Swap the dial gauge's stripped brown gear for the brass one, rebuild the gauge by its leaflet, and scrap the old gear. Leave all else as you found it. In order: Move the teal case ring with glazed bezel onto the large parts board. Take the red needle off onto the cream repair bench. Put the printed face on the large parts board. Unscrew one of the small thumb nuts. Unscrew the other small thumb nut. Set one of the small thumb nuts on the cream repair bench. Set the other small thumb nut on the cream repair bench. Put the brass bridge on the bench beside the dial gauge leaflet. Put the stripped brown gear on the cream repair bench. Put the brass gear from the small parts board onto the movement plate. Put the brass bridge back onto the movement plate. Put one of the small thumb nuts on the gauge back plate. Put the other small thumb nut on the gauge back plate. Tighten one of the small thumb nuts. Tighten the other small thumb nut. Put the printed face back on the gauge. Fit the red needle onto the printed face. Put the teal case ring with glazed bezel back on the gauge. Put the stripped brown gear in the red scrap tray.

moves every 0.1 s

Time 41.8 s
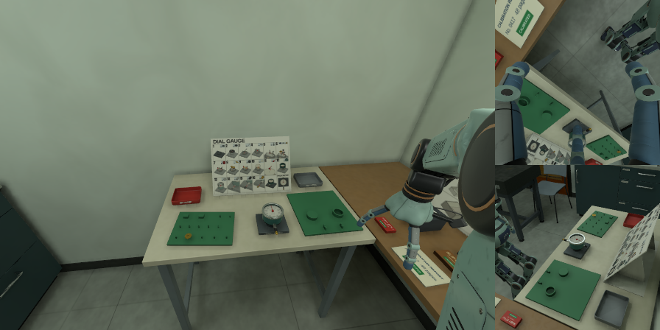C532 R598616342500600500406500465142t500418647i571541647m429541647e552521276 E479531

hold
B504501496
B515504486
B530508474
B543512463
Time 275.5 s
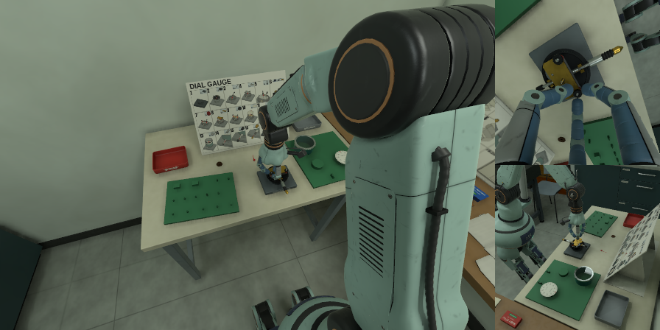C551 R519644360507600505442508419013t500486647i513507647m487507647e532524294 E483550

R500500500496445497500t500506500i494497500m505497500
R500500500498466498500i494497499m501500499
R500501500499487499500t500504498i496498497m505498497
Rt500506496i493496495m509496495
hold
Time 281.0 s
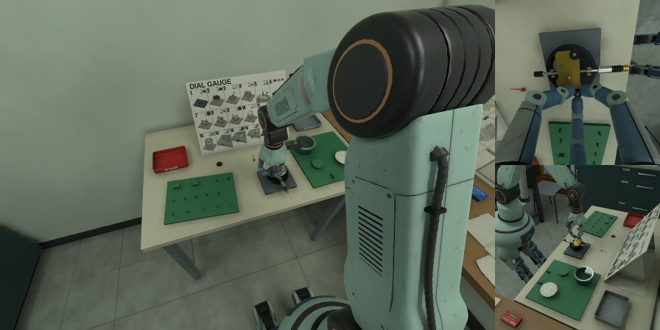C551 R519644360507600505476506403010t500487646i511507647m488506647e532524294 E483550

Rt500504500i498499500m500500499
Rt500502499i497498498m505499497
Rt500504497i494496496m508497495
R500501499500504500500t500502498i496497497m506498497
R500500500502524501500i497498498m505498498
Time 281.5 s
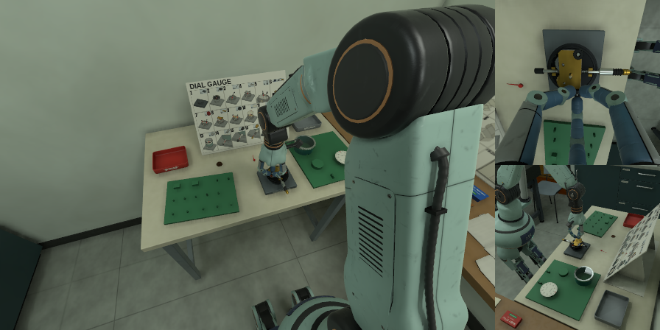C551 R519644360507600505473507404008t500488646i510505646m489506646e532524294 E483550

R500500500503547503500
R500501500504558503500
R500501500504558503500t500503499i495499498m505497498
R500500500504559503500i494499498
R501500500504559503500m505496498
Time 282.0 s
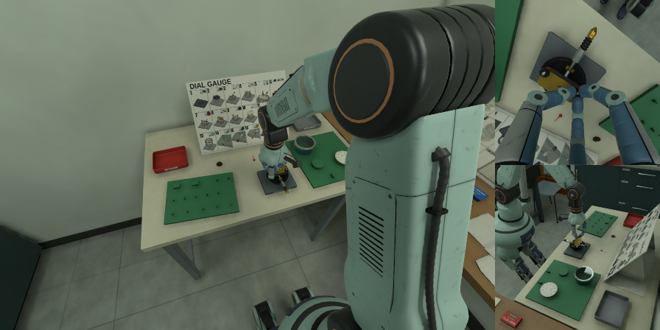C551 R519644360507600505403508479007t500489646i510505646m490506646e532524294 E483550

R500501500504559503500m505496497
R500501501504558503500m506496497
R500501501504559503500
R500501501504559503500
R500501500504559503500t500502499m504497498
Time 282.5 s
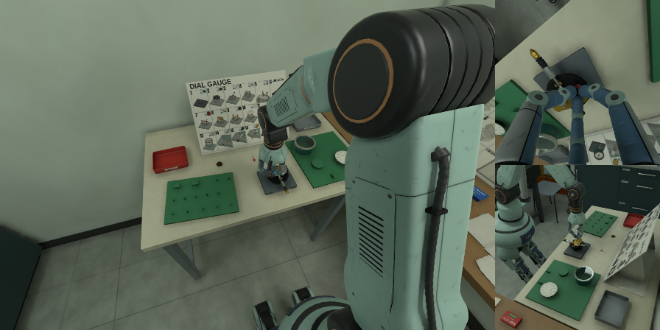C551 R518644360507600505437501577005t500489646i510505646m491505646e532524294 E483550

R501501500504560503500i494500497
R501501500504560503500
R501501501504560503500
R500501501504560503500i495499498
R500502500504559503500i496499499
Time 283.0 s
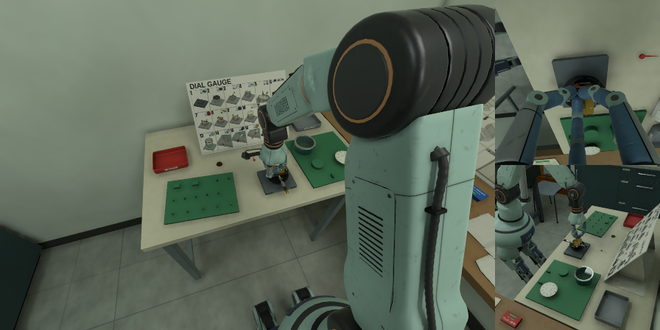C551 R518643360507600505543493590003t500490645i508505644m492505645e532524294 E483550

R501502500505558503500t500503499
R501502500505558503500
R500502500504560503500
R500502500504559503500
R500502500504559503500
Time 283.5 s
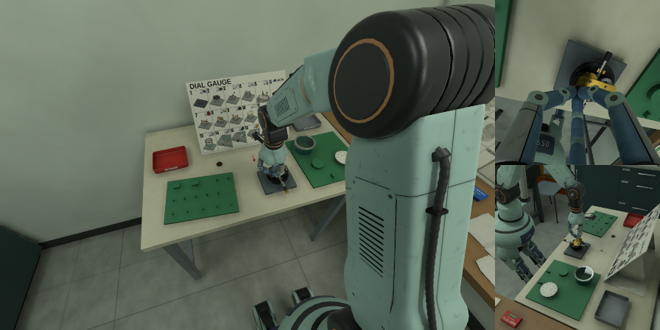C551 R518643360507600505600493501003t500490646i507505645m492505645e532524294 E483550

R500502500504560503500
R500502500504559503500t500503498i498498499m502497499
R500502500504550502500t500503499
R500501500501509500500t500501500i499500500m500499500
R500500501497465498500t500498501i501501500m499501500
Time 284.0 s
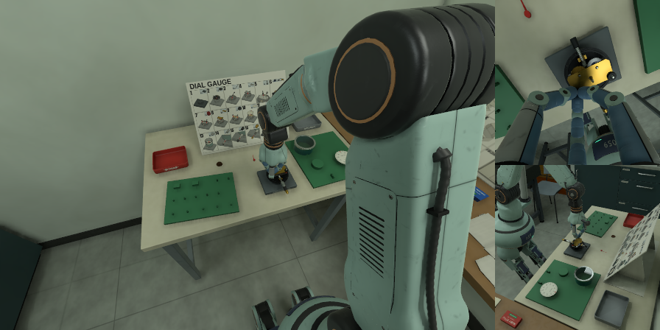C551 R518643360507600505582497443002t500490645i507505645m492504645e532524294 E483550

R500499501496445497500t500496500i503502500m497502500
R500498500496440497500t500495500i504502500m497503500
R500498500496441497500m497502500
R500499500495441497500t500497501i503502501m497502501
R500499500495441497500i503501501m497501501
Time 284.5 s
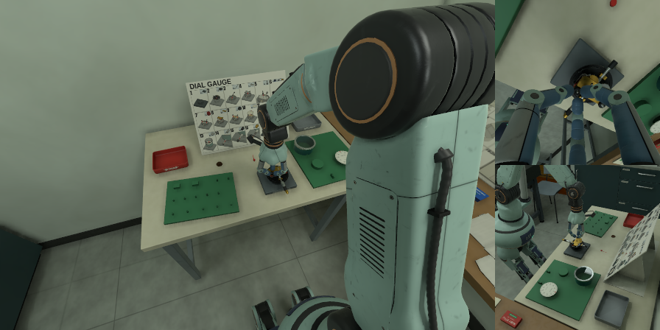C551 R518643360507600505587491549013t500485646i512507645m488507646e532524294 E483550

R500500500496441497500t500498501i503501501
R500500500496441497500
R500500500496441497500m499501500
R500500500495440497500
R500500500495442497500
